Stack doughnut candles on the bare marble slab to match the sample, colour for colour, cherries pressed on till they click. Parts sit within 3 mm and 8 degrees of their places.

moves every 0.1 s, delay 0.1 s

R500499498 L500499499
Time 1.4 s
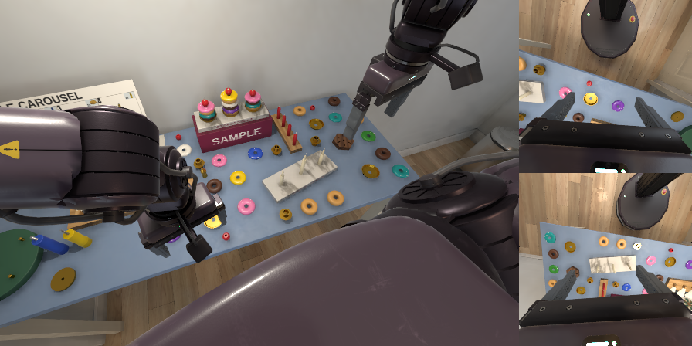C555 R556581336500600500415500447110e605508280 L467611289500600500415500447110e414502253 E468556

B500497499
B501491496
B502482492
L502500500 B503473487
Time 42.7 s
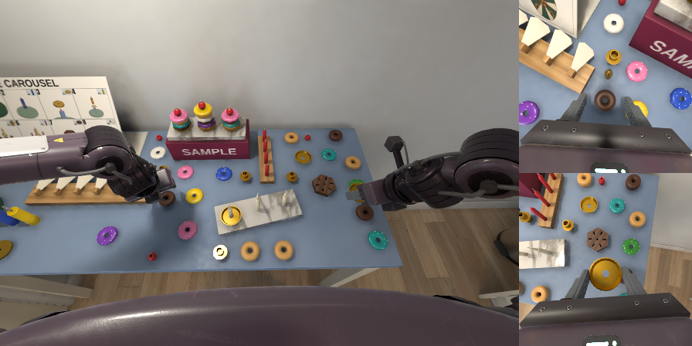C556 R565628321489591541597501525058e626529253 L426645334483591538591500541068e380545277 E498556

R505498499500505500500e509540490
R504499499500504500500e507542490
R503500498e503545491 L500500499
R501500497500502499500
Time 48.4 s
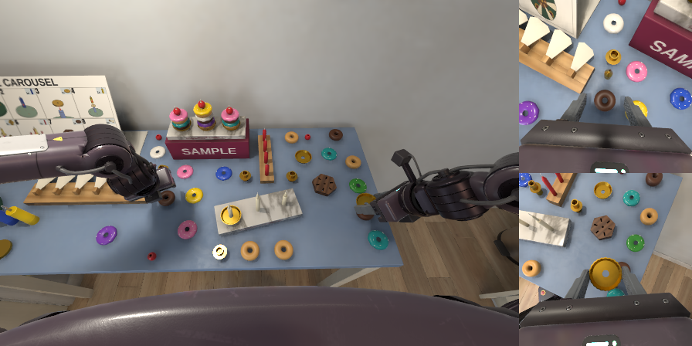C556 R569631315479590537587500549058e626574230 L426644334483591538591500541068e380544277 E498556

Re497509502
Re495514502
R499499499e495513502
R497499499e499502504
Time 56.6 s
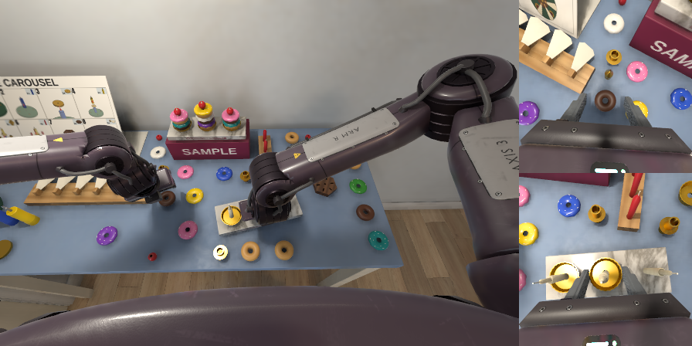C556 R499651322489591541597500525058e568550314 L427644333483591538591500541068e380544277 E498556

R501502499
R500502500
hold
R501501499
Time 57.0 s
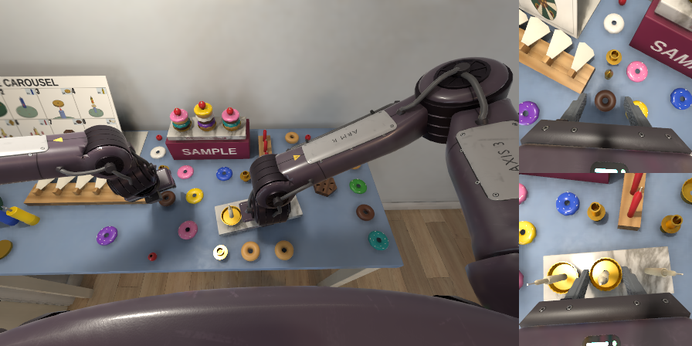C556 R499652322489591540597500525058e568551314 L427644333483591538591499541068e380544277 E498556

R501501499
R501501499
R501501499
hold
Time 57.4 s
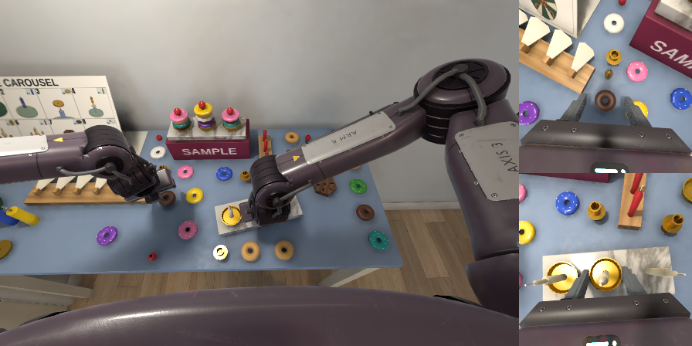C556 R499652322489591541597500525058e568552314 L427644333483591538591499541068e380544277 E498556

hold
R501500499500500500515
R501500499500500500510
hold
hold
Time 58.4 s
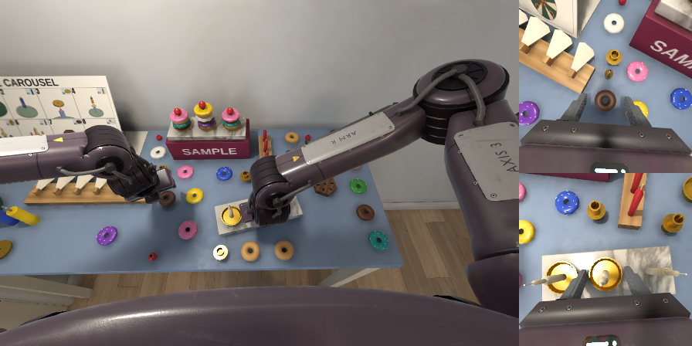C556 R499653322489591541597500525068e568552314 L427644333483591538591500541068e380544277 E498556

R502487498
R502483496
R501477495
R501471495
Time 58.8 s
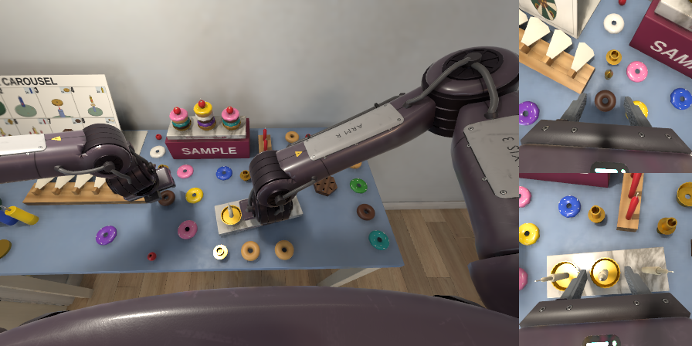C556 R499647321489591541597500525068e568547314 L427643333483591538591499541068e380544276 E498556

R502465496
R504462499
R510462507
R517466516
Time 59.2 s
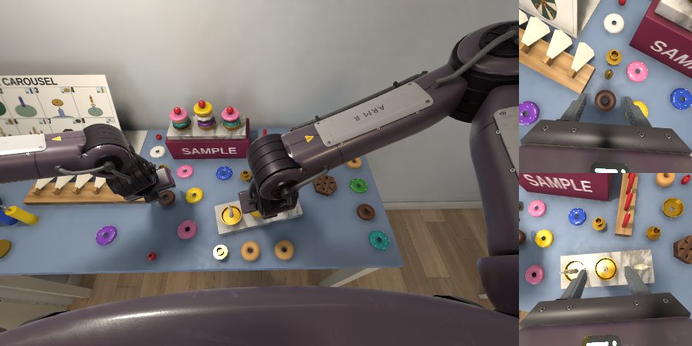C556 R500633320489591541597500525068e571539312 L427644333483591538591499541068e380544277 E498556

R523479526e533488488
R527492533e533496487
R528500536
R527502537500500500507
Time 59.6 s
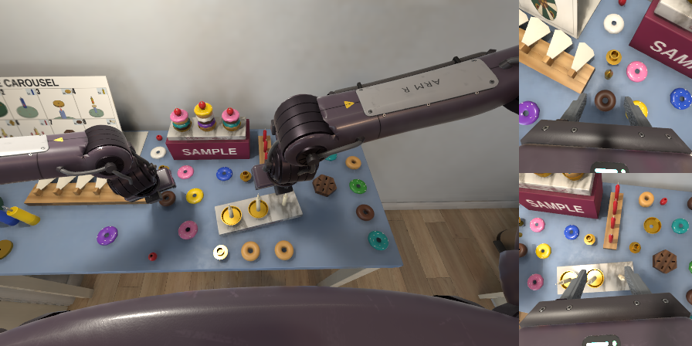C556 R509624331489591541597500525068e585534307 L427644334483591538591499541068e380544277 E498556

R526503538
R526504537
R526503537
R526502538
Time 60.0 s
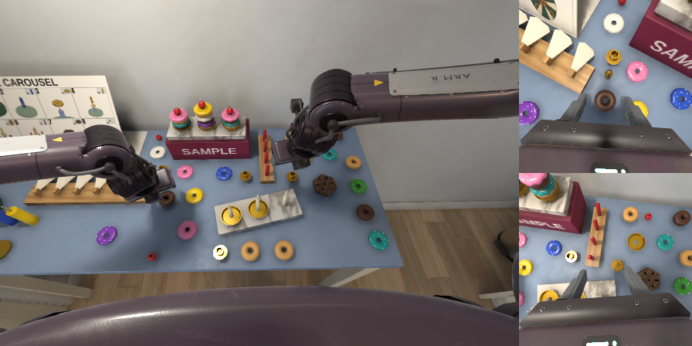C556 R520625348489591540597500525074e595537302 L427644333483591538591500541068e380544277 E498556

R526504537501501500500e506502496
R526506535
R524513531
R520522525
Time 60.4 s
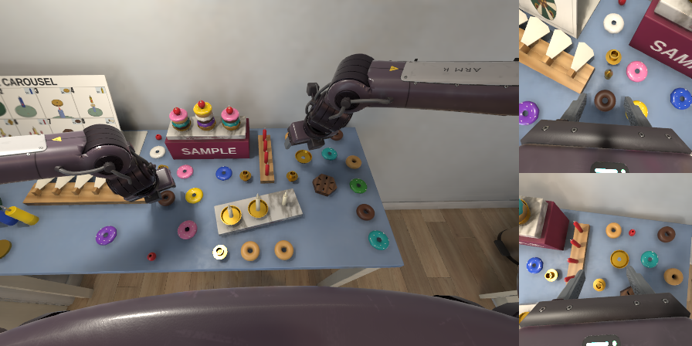C556 R532627365490591541597500524075e599538300 L427644333483591538591500541068e380544276 E498556

R515527517
R509527510
R504523505
R502518501
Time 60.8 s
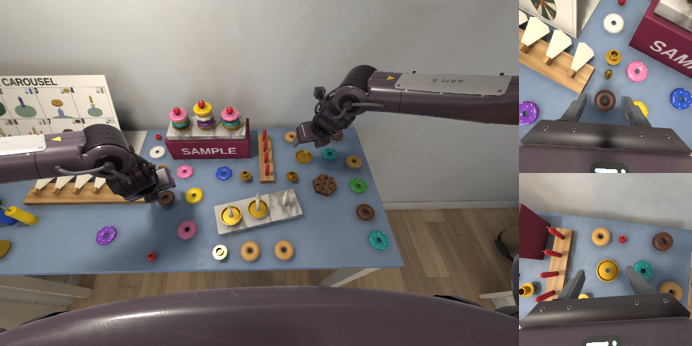C556 R538638373490591541597500524075e598544301 L427644333483591538591500541068e380544276 E498556

R501512500
R501507500
hold
hold
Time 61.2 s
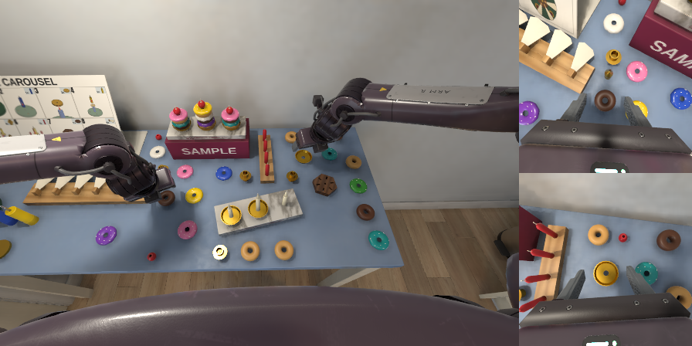C556 R539644374490591541597500524075e597547302 L427644333483591538591500541068e380544276 E498556

hold
R500500499
R499502498
R499506498
R499509498
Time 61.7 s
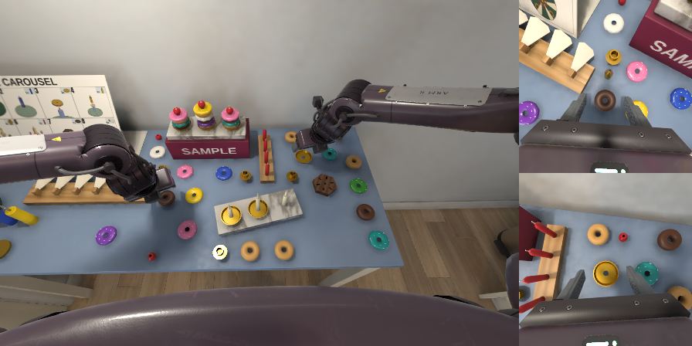C556 R539645374490591541597500524075e597547302 L427644333483591538591500541068e380544276 E498556

R500512498
R500514498
R500515498e493506504
R500515498
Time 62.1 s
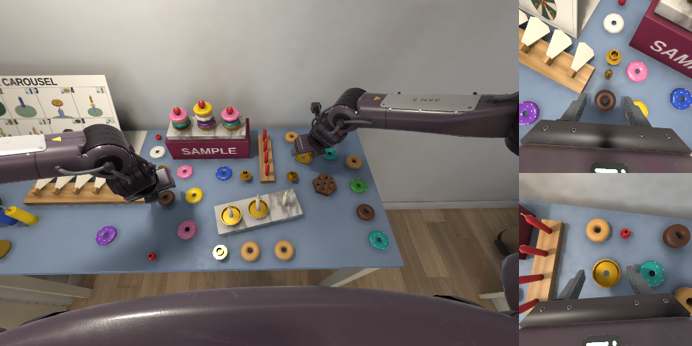C556 R538650374490591541597500524075e596550303 L427644333483591538591500541068e380544276 E498556

R500513498
R500509498
R501505499
R501504499
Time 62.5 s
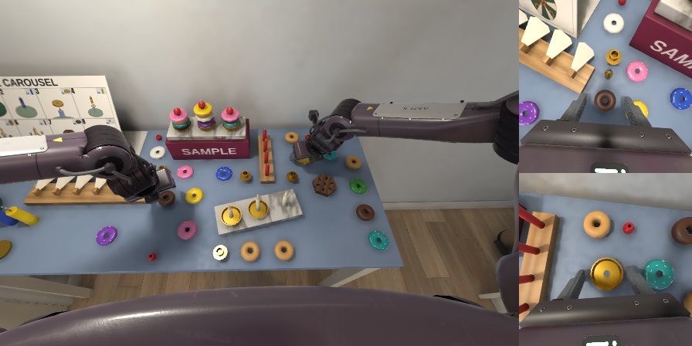C556 R538657373490591541597500524075e594553304 L427644333483591538591500541068e380544276 E498556

hold
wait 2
R500500498500500500496
hold
hold
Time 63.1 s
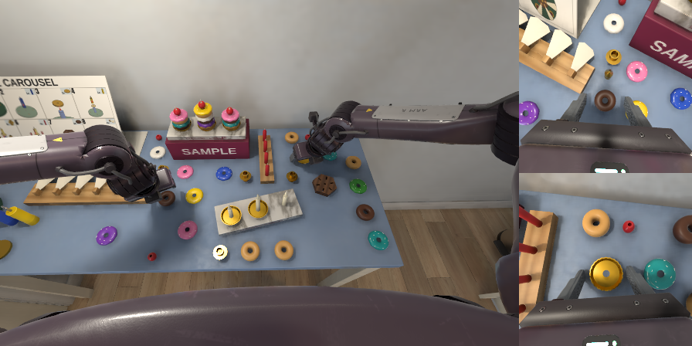C556 R538658373490590541597500524075e594553304 L427644333483591538591500541068e380544277 E498556

R500500499500500500496
R501500499500500500496
R501500499500500500496
R501500499500500500496
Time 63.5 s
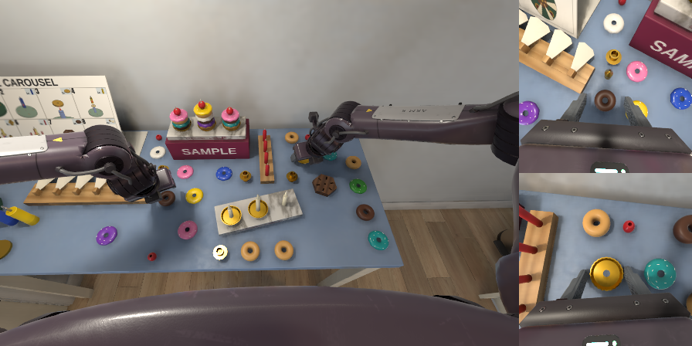C556 R538658373490590541597500524067e594553304 L427644333483591538591500541068e380544277 E498556

R501500499500500500496
R500500499500500500496
R500500499500500500496
R500500499500500500496
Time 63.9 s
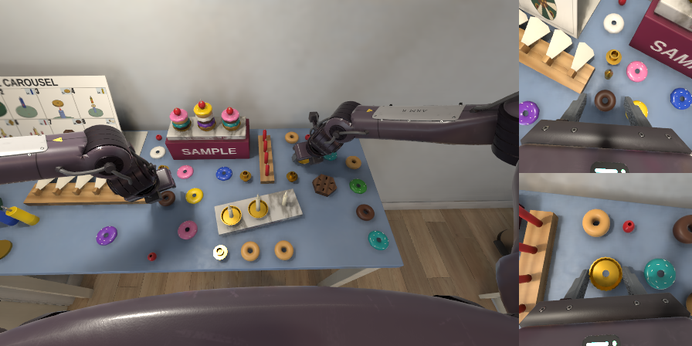C556 R538658373490590541597500524059e594553304 L427644333483591538591500541068e380544277 E498556

hold
hold
R501500499500500500496
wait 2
R500498499
R500495499
R500488500
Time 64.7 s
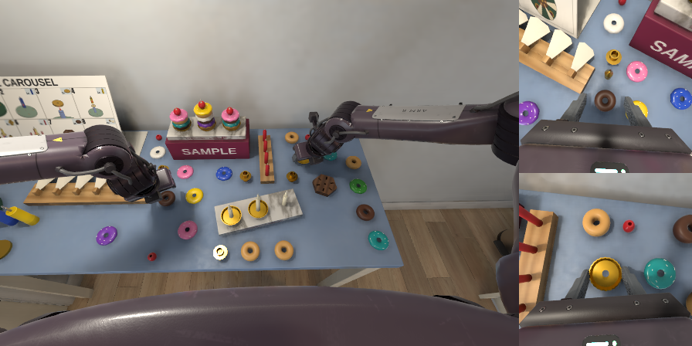C556 R538657373490591541597500524057e594553304 L427644333483591538591500541068e380544276 E498556

R500483500
R499478497
R497474494
R495470488
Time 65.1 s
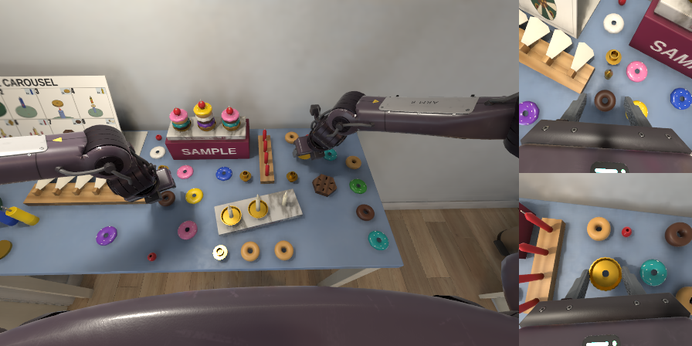C556 R538649373490590541597500524057e596550303 L427644333483591538591500541068e380544276 E498556

R493468482
R490472474e504484496
R488478469
R486482466
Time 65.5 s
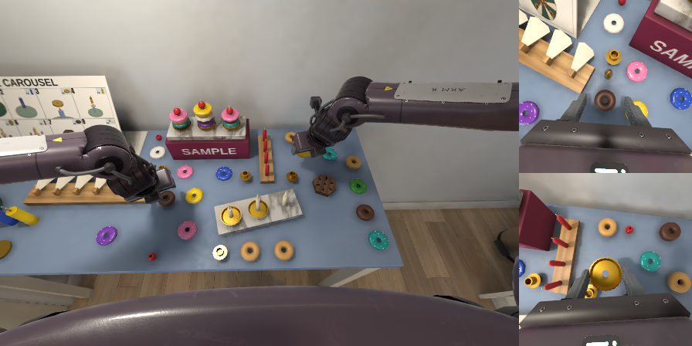C556 R534637364490590542597500524057e599544300 L427644333483591538591500541068e380544276 E498556

R485484464499499500500
R485487462
R485491461
R485494463
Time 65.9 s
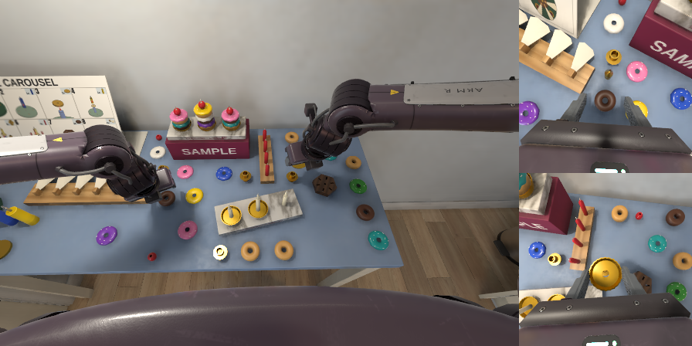C556 R527631348489591541597500525057e601540299 L427644333483591538591500541068e380544277 E498556

R486497465e489495507
R487499468
R489500473
R491502478
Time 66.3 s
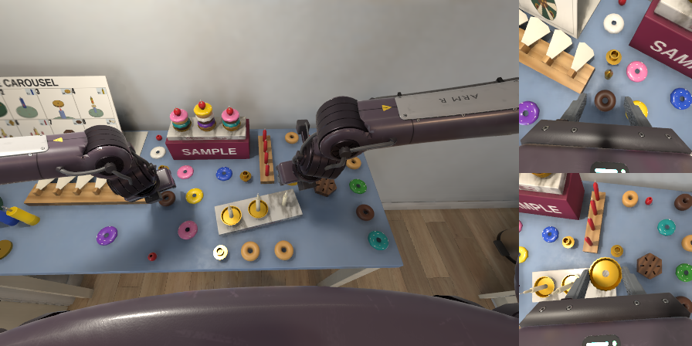C556 R521630334489591541597500525057e598539301 L427644333483591538591500541068e380544277 E498556

R494502483
R496502489
R498501493
hold
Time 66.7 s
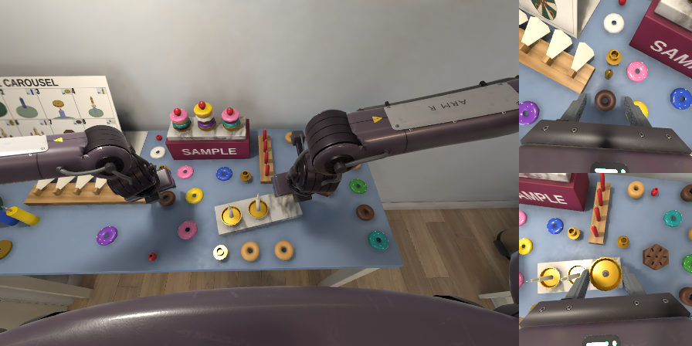C556 R518631328489591541597500525057e594539303 L427644333483591538591500541068e380544277 E498556

hold
hold
R500501498
R500503498
R501507498
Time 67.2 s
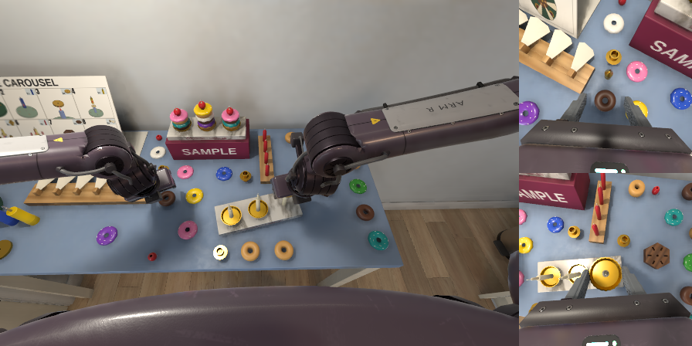C556 R518631327489591541597500525057e593539304 L427644333483591538591500541068e380544277 E498556

R501509498
R500511497
R500511498
R501509499
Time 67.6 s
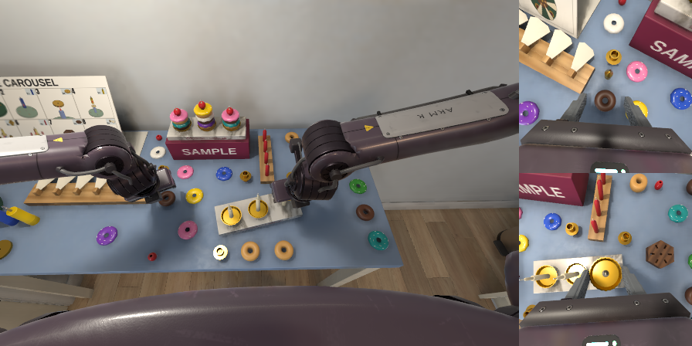C556 R518636326489591541597500525057e593542304 L427644333483591538591500541068e380544277 E498556

R501506499
R501503499
hold
hold
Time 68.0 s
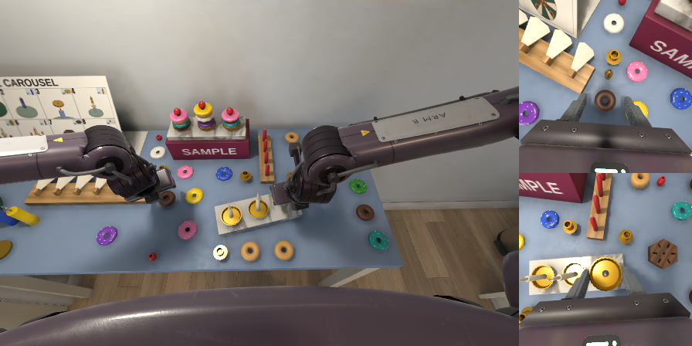C556 R518638327489591541597500525057e593544305 L427644333483591538591500541068e380544277 E498556

hold
R501501499
R501502499
R501502499
R500503499
R500504499
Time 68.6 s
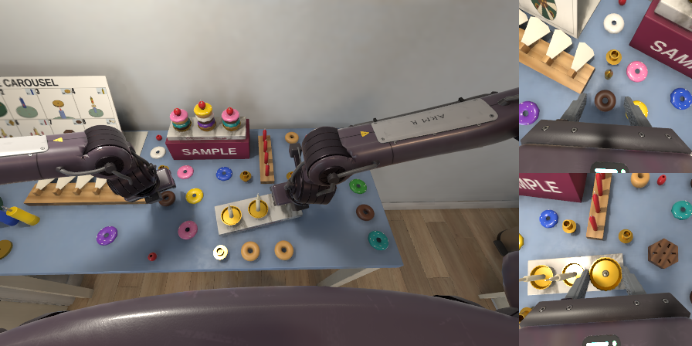C556 R518639327489591541597500525057e593544305 L427644333483591538591500541068e380544277 E498556

R500505499
R500505499
R500505499
R501504499
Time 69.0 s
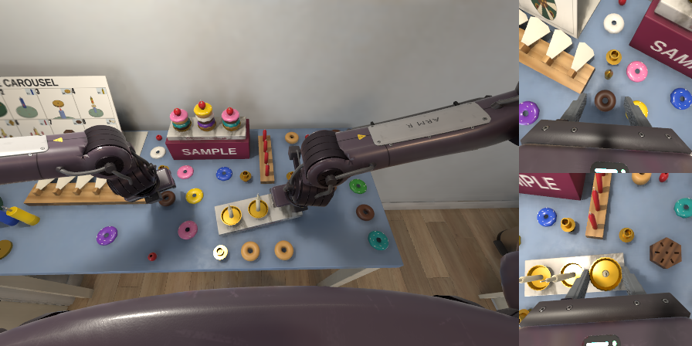C556 R518642327489591541597500525057e592546305 L427644333483591538591500541068e380544277 E498556

R501505499
R501505499
R501505499
R501505499
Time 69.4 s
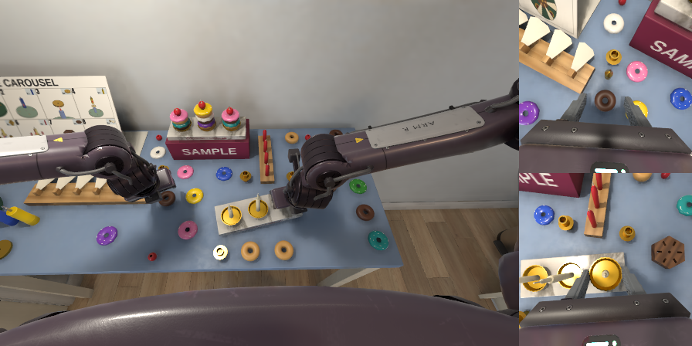C556 R518644327489591541597500525057e592547305 L427644333483591538591500541068e380544277 E498556

R501505499e498501502
R501505499
R501505499
R501505499
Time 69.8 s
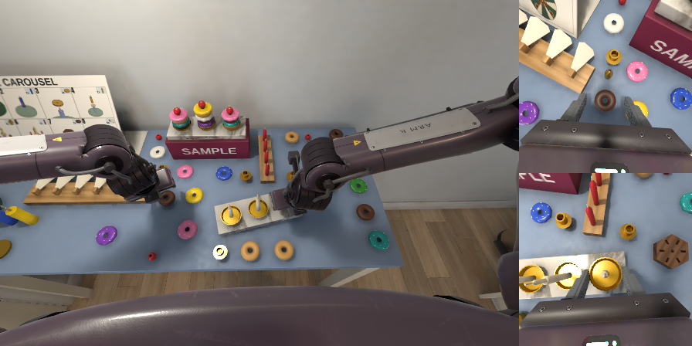C556 R518646327489591541597500525057e592547305 L427644333483591538591500541068e380544277 E498556

R501505499
R501505499
R501505499
R501505499
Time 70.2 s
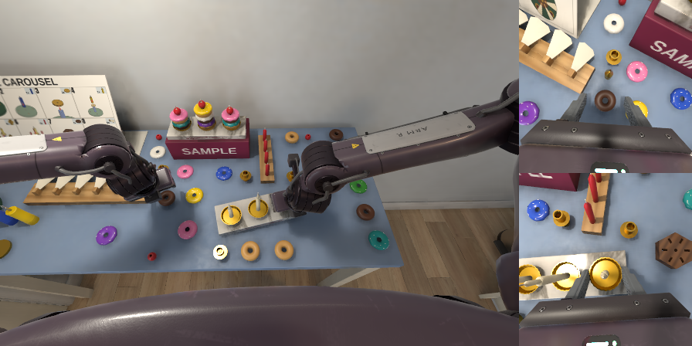C556 R518649327489591541597500525057e592549306 L427644333483591538591499541068e380544277 E498556

R501505499
R501504499
R500503499
R500503498
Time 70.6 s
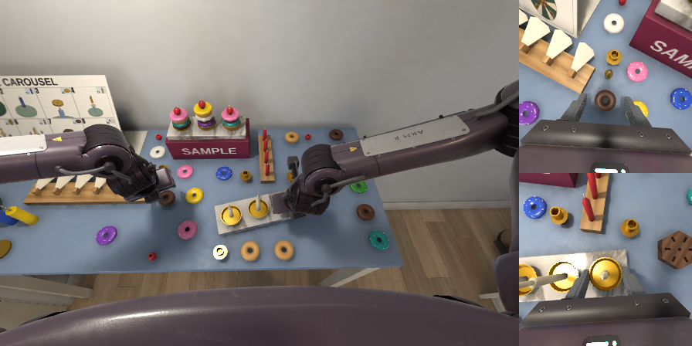C556 R518651327489591541597500525057e592550306 L427644333483591538591500541068e380544277 E498556

hold
R501501499
R501501499
R501501499
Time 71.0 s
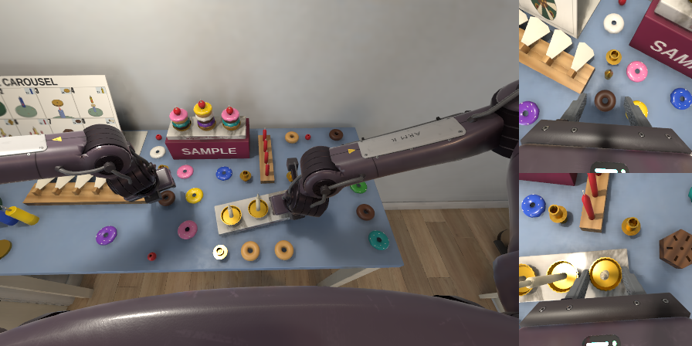C556 R518652326489591541597500525057e591551306 L427644333483591538591500541068e380544277 E498556

R501501499
hold
hold
R501499499
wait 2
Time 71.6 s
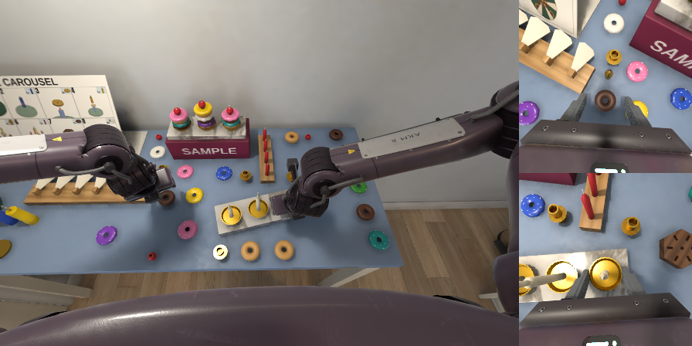C556 R518652326489591541597500525057e591551306 L427644333483591538591500541068e380544277 E498556

hold
R500500499501500500515
R500500499500500500511
hold
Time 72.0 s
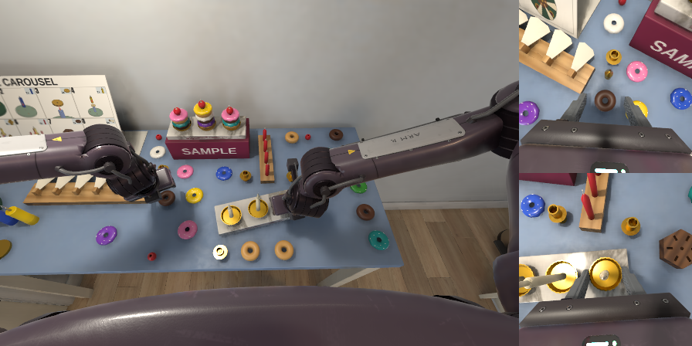C556 R518652326489590541597500525057e591551306 L427644333483591538591500541068e380544277 E498556

R501500499500500500500
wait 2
R501499499
R501497498
R501493497
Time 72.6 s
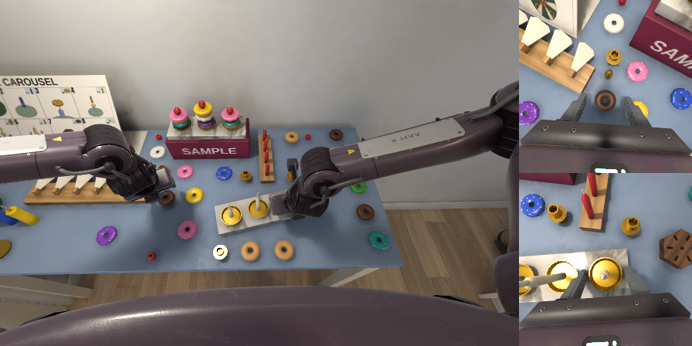C556 R518652326489591541597500525068e591551306 L427644333483591538591500541068e380544277 E498556

R502487495
R502482491
R502478487
R502475482500498500500
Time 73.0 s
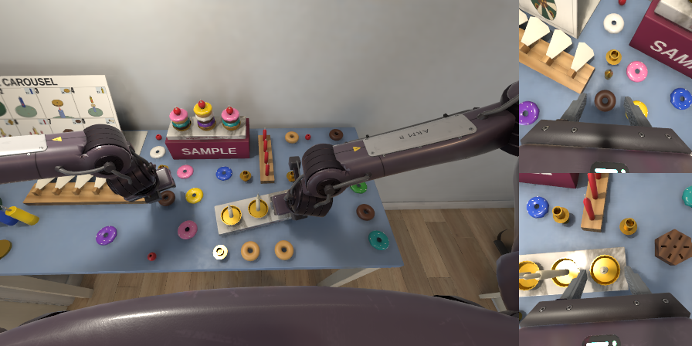C556 R519647324489591541597500525068e592549305 L427644333483591538591500541068e380544276 E498556

R500474473500495500500
R497480465500491500500
R495495459500487500500e497497502
R494508460500487500500
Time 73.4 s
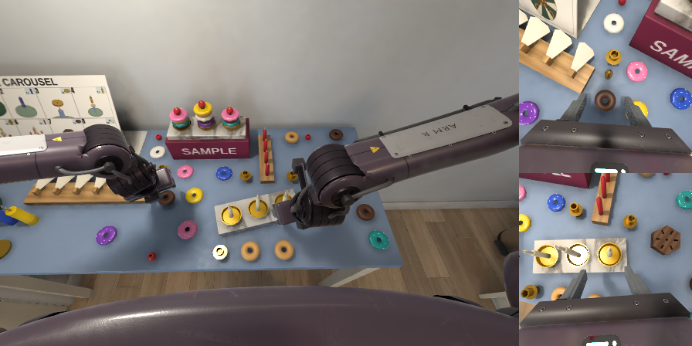C556 R518637313486591540595500532068e594544304 L427644333483591538591500541068e380544277 E498556

R495514466500489500500
R496515473500492500500
R497514479500496500500
R498510485
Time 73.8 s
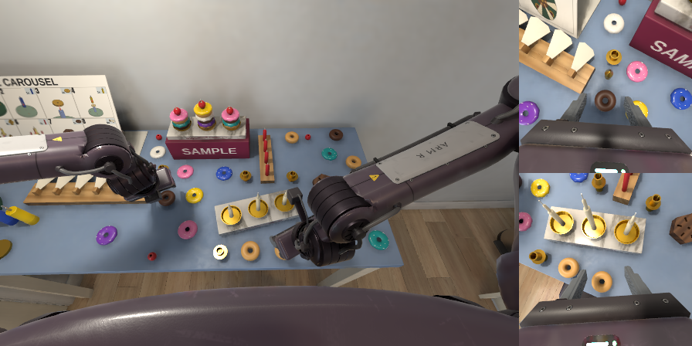C556 R516642299480591537588500548068e591549306 L427644333483591538591500541068e380544277 E498556

R500506490
R501504494
hold
hold
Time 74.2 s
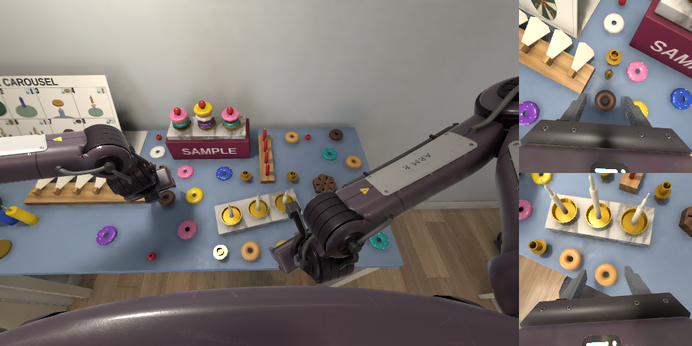C556 R516646294479591537587500549068e588553308 L427644333483591538591500541068e380544277 E498556

R500499499
hold
hold
R500501499
R501504499
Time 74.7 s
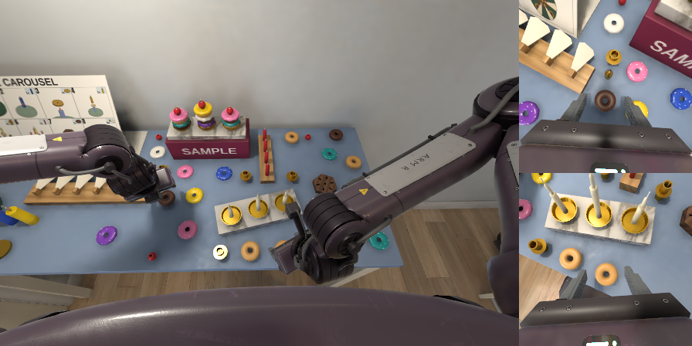C556 R516646294479591537587500549068e588553308 L427644333483591538591500541068e380544277 E498556

R501507498
R502510498500499500500
R501514498
R501516498
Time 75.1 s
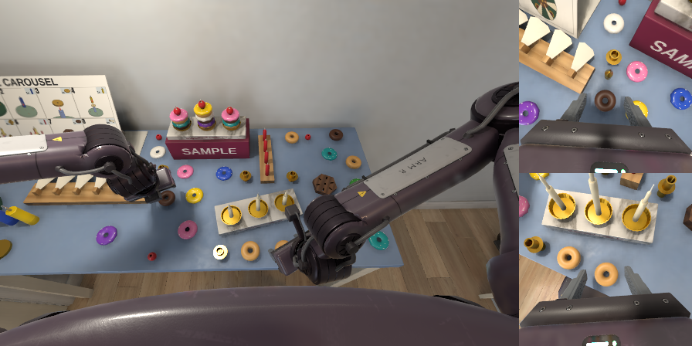C556 R516649294479591537587500549068e589555307 L427644333483591538591500541068e380544277 E498556

R501514498
R501511498
R501507498
R500503499
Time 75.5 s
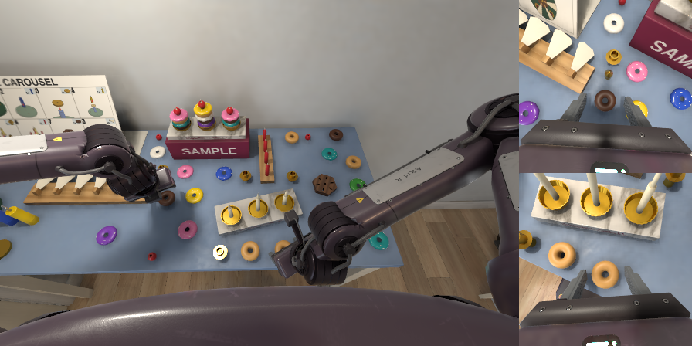C556 R516656293479591537587500549068e590558306 L427644333483591538591500541068e380544277 E498556

hold
hold
R500499499500500500496
hold
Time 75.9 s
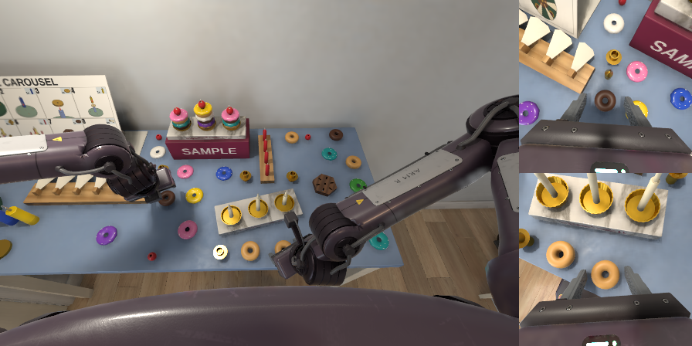C556 R516656293479591537587500549068e590559306 L427644333483591538591500541068e380544277 E498556

hold
R501500499
R501500499500500500496
hold
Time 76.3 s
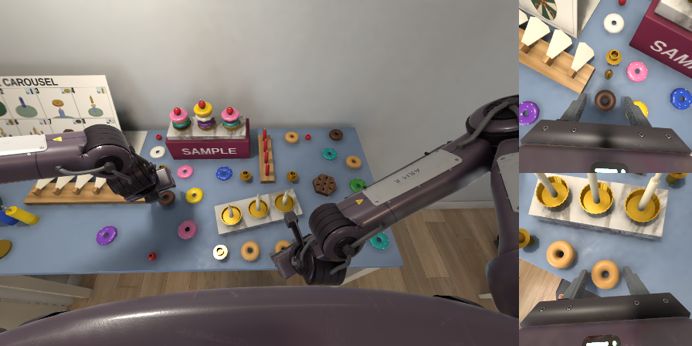C556 R516657293479591537587500549062e590559306 L427644333483591538591500541068e380544277 E498556

R500499499500500500496
hold
R500500499500500500496
hold
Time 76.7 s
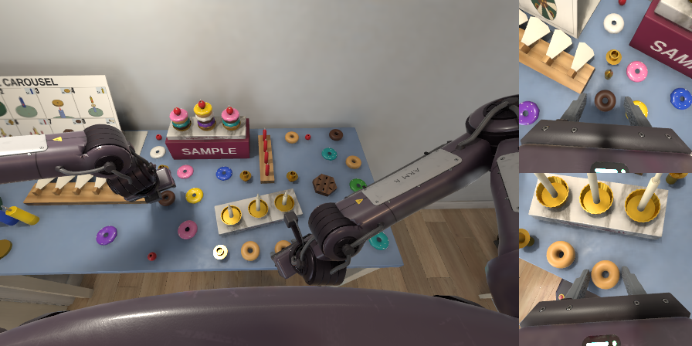C556 R516656293479591536587500549054e590559306 L427644333483591538591500541068e380544277 E498556

R501499499500500500496
R501499499
R500500499500500500496
R500500499
